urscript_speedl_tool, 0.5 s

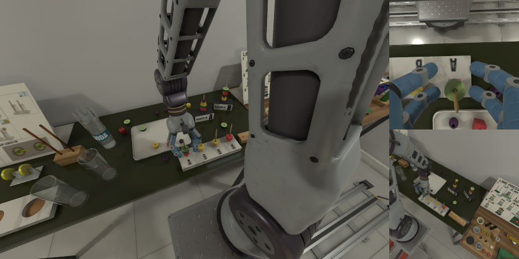R -33 423 277, 15 93 -33, -93 2 -36, 41, tips 18 -28 147, 18 28 147, -18 28 146, -18 -28 146. Base. Head -21 48. Camera 519, 0 75 66, 100 0 0

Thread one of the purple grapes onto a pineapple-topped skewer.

speedl(in_tool([0.053, 0.013, -0.152, -0.02, -0.03, -0.02]), a=5)
rq_move(173)
set_thumb([0.000, 0.000, 0.000])
set_index([0.000, 0.000, 0.000])
set_middle([0.000, 0.000, 0.000])
set_ring([0.000, 0.000, 0.000])
set_base([0.000, 0.000, 0.000])
set_head([0.00, 0.00])
